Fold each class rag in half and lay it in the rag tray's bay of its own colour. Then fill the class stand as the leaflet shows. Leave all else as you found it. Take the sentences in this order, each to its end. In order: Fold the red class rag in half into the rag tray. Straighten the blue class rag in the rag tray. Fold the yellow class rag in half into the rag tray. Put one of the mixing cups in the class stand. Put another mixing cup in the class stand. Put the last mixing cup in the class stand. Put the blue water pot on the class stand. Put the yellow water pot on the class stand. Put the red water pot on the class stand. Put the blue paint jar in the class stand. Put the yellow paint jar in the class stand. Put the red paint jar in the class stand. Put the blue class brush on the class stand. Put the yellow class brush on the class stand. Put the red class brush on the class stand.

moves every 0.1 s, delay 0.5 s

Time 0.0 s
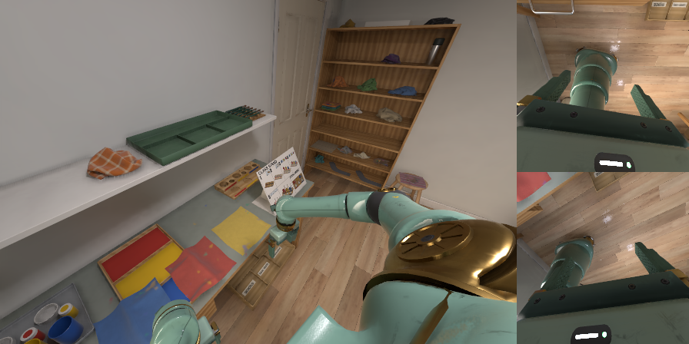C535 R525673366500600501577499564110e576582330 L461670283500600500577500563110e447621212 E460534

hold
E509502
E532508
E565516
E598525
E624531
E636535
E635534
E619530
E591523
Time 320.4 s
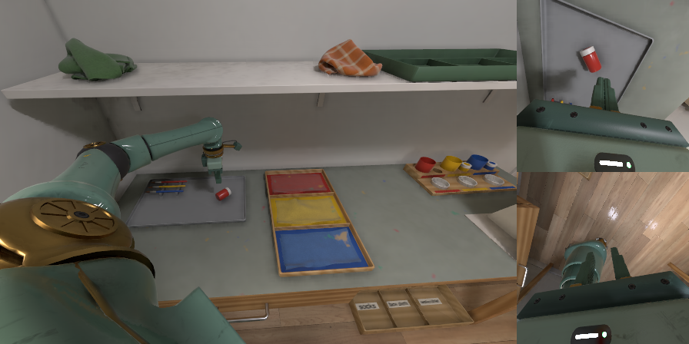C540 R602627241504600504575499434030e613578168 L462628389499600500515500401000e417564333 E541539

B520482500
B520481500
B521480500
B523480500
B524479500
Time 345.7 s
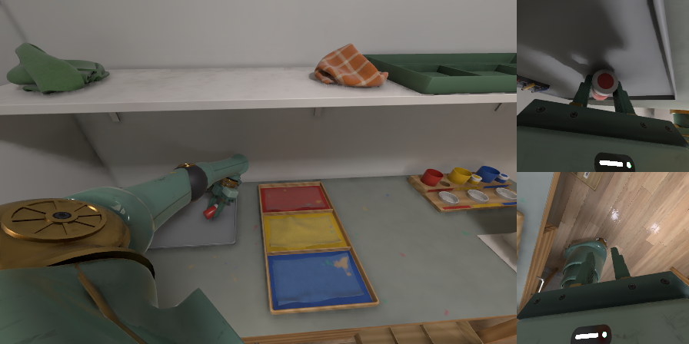C539 R602627242504600504575499434030e613578169 L454655373453576455569499427037e457581337 E541539

L500490501512494495500
L500493502511494495500
L500497502511495495500
L501499502511495495500
L501500503512495495500
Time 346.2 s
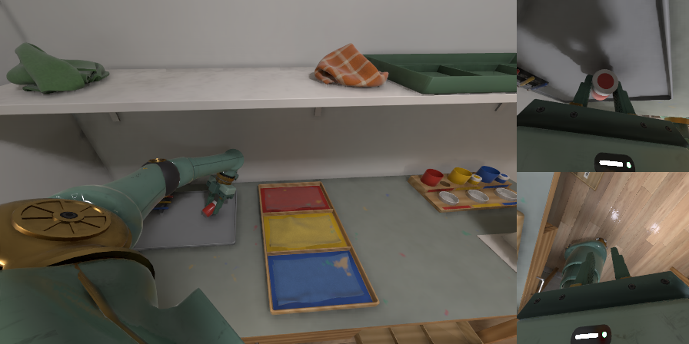C539 R602627241504600504575499434030e613578168 L454650374460585465573507432037e439577337 E541539

L500500503513494494500
L500500504513494494500
L500500504513494495500
L501500504514493495500
L500499505515493494500
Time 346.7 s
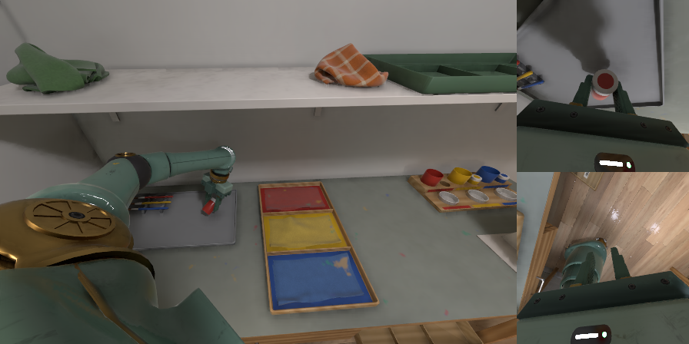C539 R602627241504600504575499434030e613578168 L454648375472594483581514444037e422571334 E541539

L500499505515494494500
L500499505515494494500
L501498505515493494500
L501498505515493494500
L500498504515494494500
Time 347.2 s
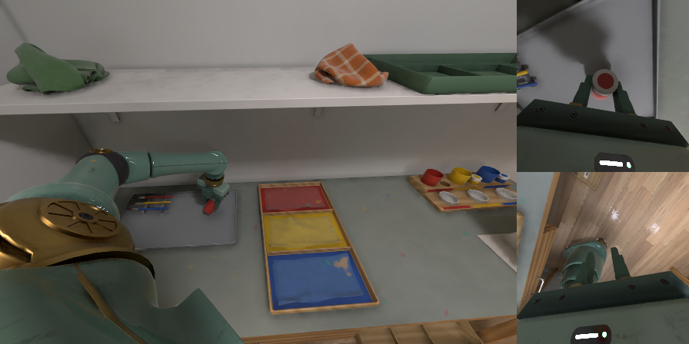C539 R602627241504600504575499434030e613578168 L454648377481598503588518457037e414567331 E541539

L500498504515494494500
L500498505514494494500
L500498505514494494500
L500498504513494495500
L500498504513494495500
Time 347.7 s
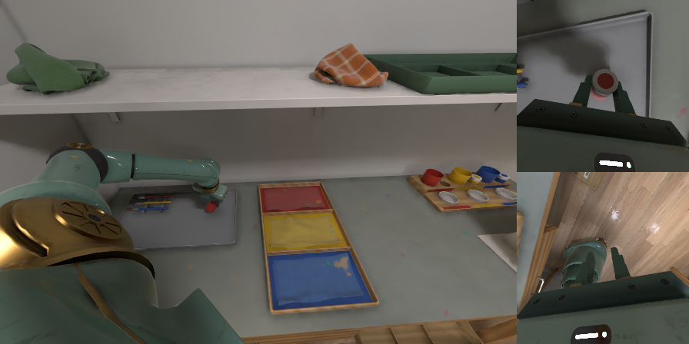C539 R602627241504600504575499434030e613578168 L454648380490595529595518474037e407561328 E541539

L500498504512494495500
L500498503512495495500
L499498503511496496500
L499497503510496497500
L499498503508496497500
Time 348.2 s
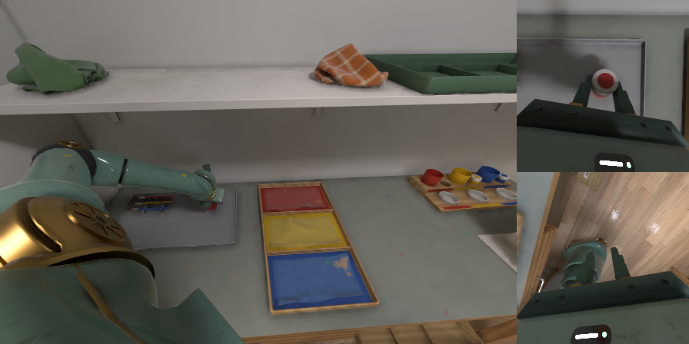C539 R602627241504600504575499434030e613578168 L454647383495585552599512489037e404560326 E541539

L499498502507496497500
L499498501506497498500
L500498501505498498500
L500499501504498499500
L500500501503499499500
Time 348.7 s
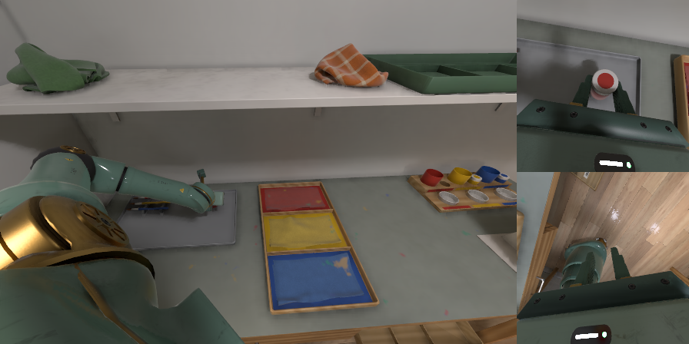C539 R602627241504600504575499434030e613578168 L454646385496573569600505500037e404562325 E541539

L500502500
L499505500
L500506499
L500506499
hold
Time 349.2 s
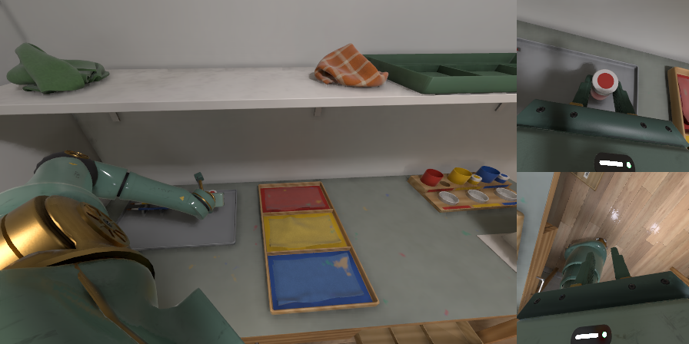C539 R602627241504600504575499434030e613578169 L454645386495565576600501506037e404564324 E541539

L500501500
hold
hold
L500500500
L500502500
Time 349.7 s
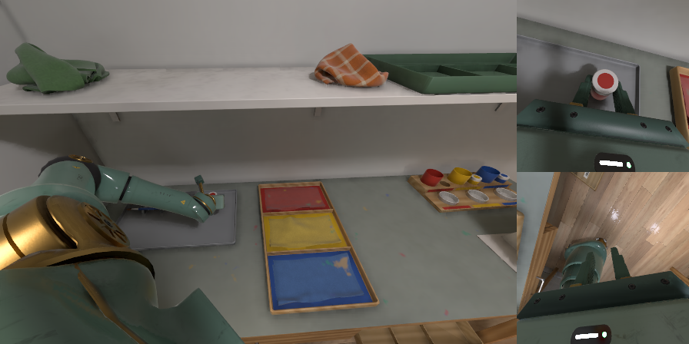C539 R602627241504600504575499434030e613578168 L454648386495564576600500506037e405566324 E541539

L500503499
L500504499
L500504500
L499503500
hold
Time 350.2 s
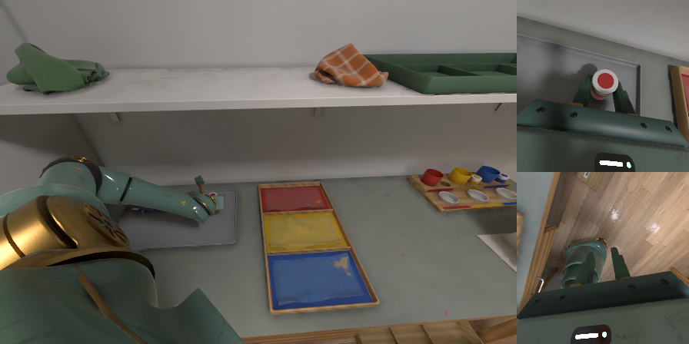C539 R602627241504600504575499434030e613578168 L454649386495564576600500506037e405567324 E541539

hold
hold
L500501499500500500525
hold
hold
hold
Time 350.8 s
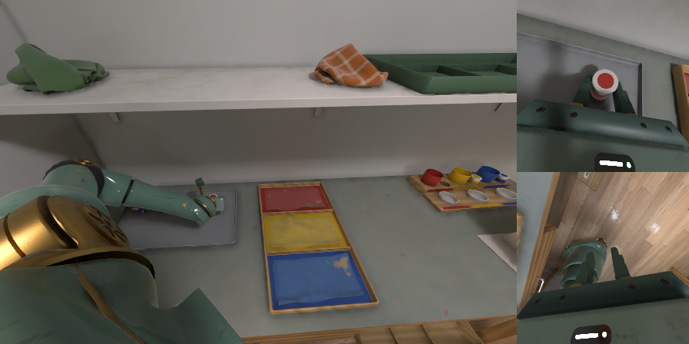C539 R602627242504600504575499434030e613578169 L454651386495564577600500506037e405568324 E541539

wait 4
L500499500499500500500
L500499500498500500500
L500499500496501500500
L500499500493503501500
L500498499490504501500
L500498499488505501500
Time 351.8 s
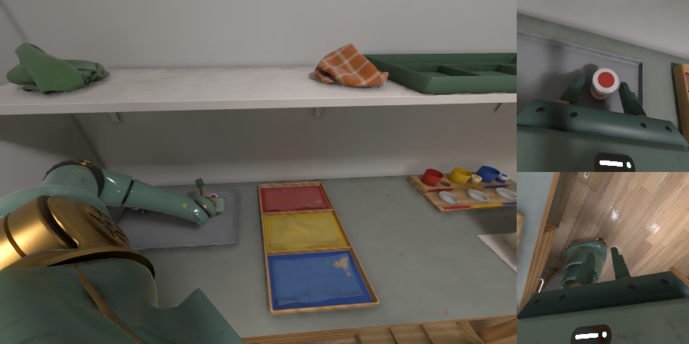C539 R602627241504600504575499434030e613578168 L454651386495564577600500506062e406569323 E541539

L501497499486506501500
L500497499484506501500
L500496499483507500500
L500496499484508501500
L501496499485509501500
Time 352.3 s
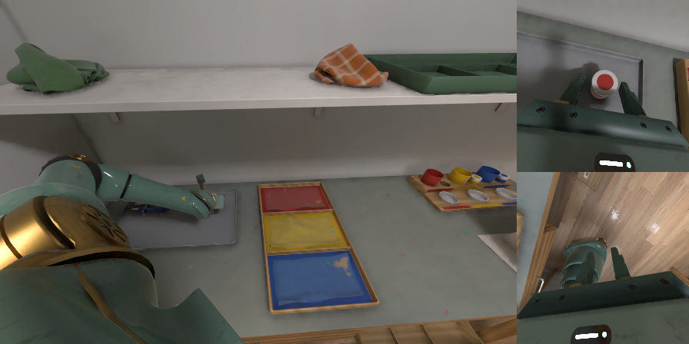C539 R602627241504600504575499434030e613578168 L454650386498573568600502502062e405564325 E541539

L501496498485509501500
L500496498487508501500
L500498499493505501500
hold
hold
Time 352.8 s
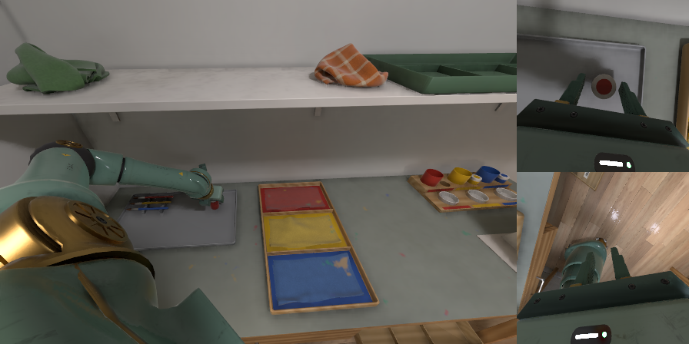C539 R602627241504600504575499434030e613578169 L454649385503589546599502489062e404559326 E541539

L501498499497504500500
L501497499495507500500
L500498499495509501500
L500498500497510501500
L500498500498511501500
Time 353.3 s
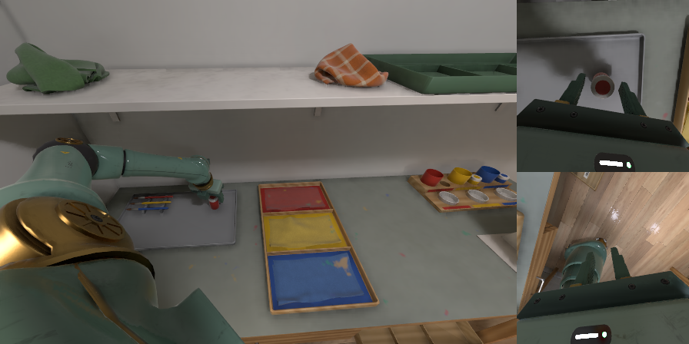C539 R602627241504600504575499434030e613578168 L455648385506595530598501478062e405558327 E541539

L499498499498512502500
L500499499498513503500
L500499500497514502500
L500499500497515502500
L500498499498516503503
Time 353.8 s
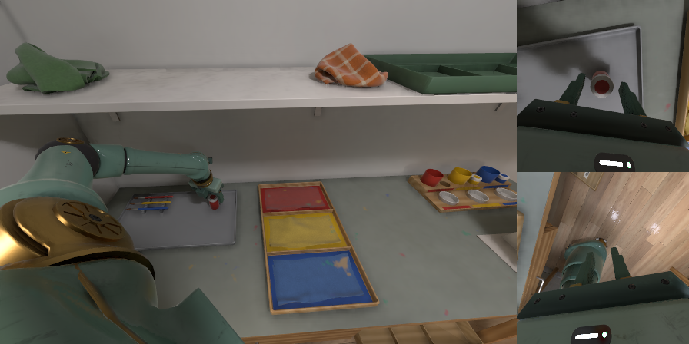C539 R602627241504600504575499434030e613578168 L455647385508597523594500466062e406558327 E541539

L500498499498516503500
L500498499498516503500
L500499499498517503495
L500499500498517503500
L500499500498516503500
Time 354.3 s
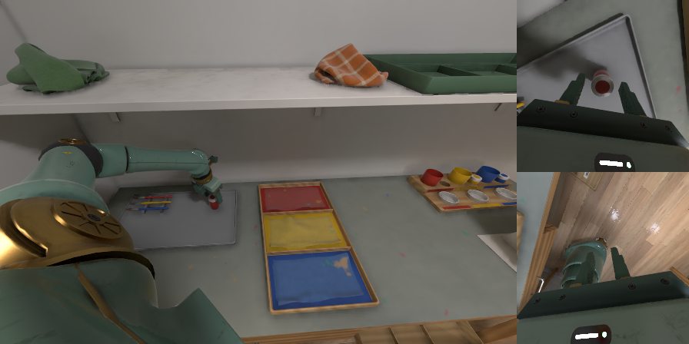C539 R602627241504600504575499434030e613578168 L455646385510598516582501443062e407559328 E541539

L500499499498515503500
L499499499498515504500
L499499499498515504500
L500499500498514503500
L500499500498512502503
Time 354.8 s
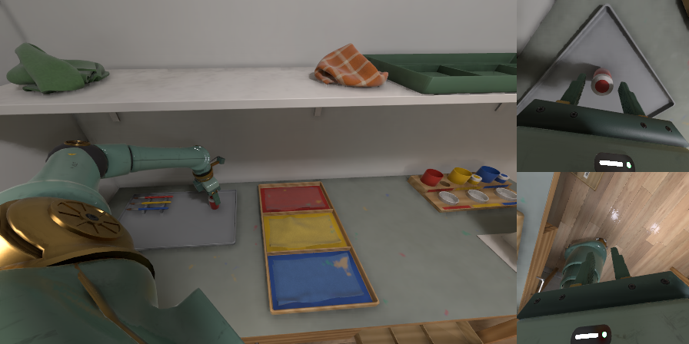C539 R602627241504600504575499434030e613578168 L455646384508599509560503420060e408561329 E541539

L500499500498511502500
L499499500498510502496
L499499499499508502500
L500499499499506502500
L500499500499505501500
